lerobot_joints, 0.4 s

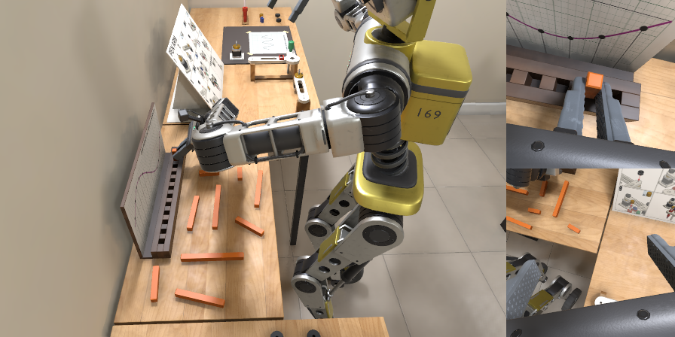R joints 41 64 11 129 -75 110 -172, 335 -279 377, 41 41 -82, 71 -70 1, 110. L joints 73 14 -105 85 -152 80 -73, 553 65 54, 67 23 -70, 33 -95 0, 13. Torso joints 439. Base. Camera 101 781 769, 21 -69 -69, -96 -29 0
{"right_j1.pos": 41.2, "right_j2.pos": 64.0, "right_j3.pos": 10.8, "right_j4.pos": 128.6, "right_j5.pos": -75.3, "right_j6.pos": 109.6, "right_j7.pos": -172.4, "right_grip.pos": 100, "left_j1.pos": 72.9, "left_j2.pos": 13.7, "left_j3.pos": -104.5, "left_j4.pos": 84.9, "left_j5.pos": -151.7, "left_j6.pos": 80.0, "left_j7.pos": -72.6, "left_grip.pos": 12, "t1.pos": 439.0, "forward.pos": 0.0, "left.pos": 0.0, "turn_left.pos": 0.0}

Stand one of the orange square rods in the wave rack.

{"right_j1.pos": 41.2, "right_j2.pos": 64.0, "right_j3.pos": 10.8, "right_j4.pos": 128.6, "right_j5.pos": -75.3, "right_j6.pos": 109.6, "right_j7.pos": -172.4, "right_grip.pos": 100, "left_j1.pos": 72.8, "left_j2.pos": 13.7, "left_j3.pos": -104.6, "left_j4.pos": 85.1, "left_j5.pos": -151.8, "left_j6.pos": 80.2, "left_j7.pos": -72.4, "left_grip.pos": 24, "t1.pos": 439.0, "forward.pos": 0.0, "left.pos": 0.0, "turn_left.pos": 0.0}
